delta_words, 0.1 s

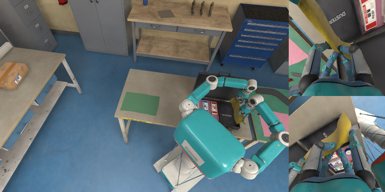R 814 1171 646, 0 100 0, -99 0 -12, 0, tips 0 -11 120, 49 0 132, 0 1 118, -20 0 123. L 838 1173 787, 0 100 0, -99 0 -12, 0, tips 0 12 123, 20 0 123, 0 2 118, -21 0 124. Base. Camera 1360, 0 82 58, 100 -1 0

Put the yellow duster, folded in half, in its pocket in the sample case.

R right 0 tipaway 0t500521484i502500500m500474475r500500500 L left 1 tipaway 0t500473479i500500500m500527473r500500500 B503499505
